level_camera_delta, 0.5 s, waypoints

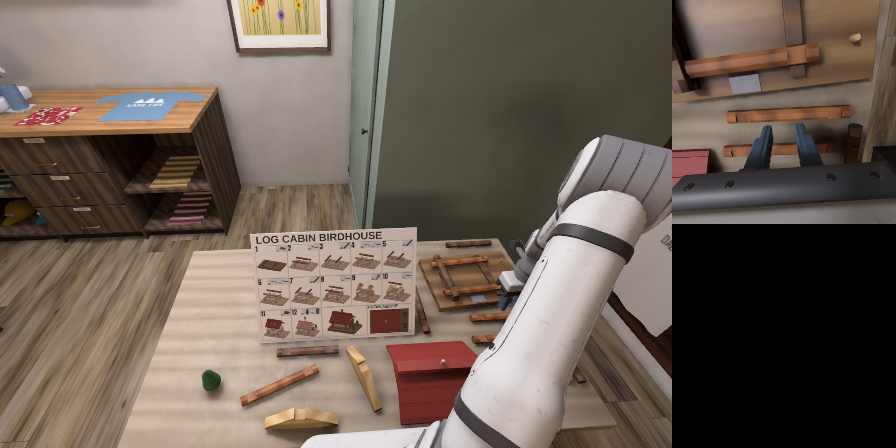R 471 720 482, 0 100 0, 100 0 10, 27. Base. Head -4 42. Camera 793, 0 66 75, 100 0 0

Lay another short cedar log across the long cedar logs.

R620528396500504500500 B500500500
